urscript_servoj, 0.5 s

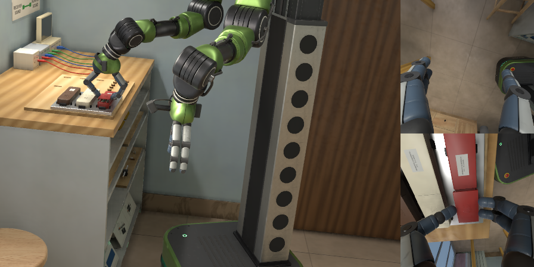R joints -28 4 84 -32 -63 -124, 502 -52 846, -1 1 -100, -94 34 1, 35, tips 0 -26 129, 12 26 130, -12 26 130. L joints 51 27 60 23 -116 33, 440 591 897, 10 7 -99, -16 -98 -9, 126, tips 0 75 145, 12 -74 147, -12 -74 147. Torso joints 750. Base. Camera 817 1838 1413, -31 -89 -33, -95 30 10
servoj([-0.4892, 0.0673, 1.4702, -0.5531, -1.1038, -2.1570]) # right
rq_move(185) # right
set_thumb([0.000, -0.026, 0.129]) # right
set_index([0.012, 0.026, 0.130]) # right
set_middle([-0.012, 0.026, 0.130]) # right
servoj([0.8839, 0.4786, 1.0547, 0.3954, -2.0159, 0.5746]) # left
rq_move(0) # left
set_thumb([0.000, 0.075, 0.145]) # left
set_index([0.012, -0.074, 0.147]) # left
set_middle([-0.012, -0.074, 0.147]) # left
set_torso([0.750])
set_base([0.000, 0.000, 0.0000])

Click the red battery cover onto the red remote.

servoj([-0.4946, 0.0671, 1.4490, -0.5730, -1.0867, -2.1305]) # right
rq_move(191) # right
set_thumb([0.000, -0.025, 0.128]) # right
set_index([0.012, 0.024, 0.130]) # right
set_middle([-0.012, 0.024, 0.130]) # right
set_base([0.000, 0.000, 0.0003])
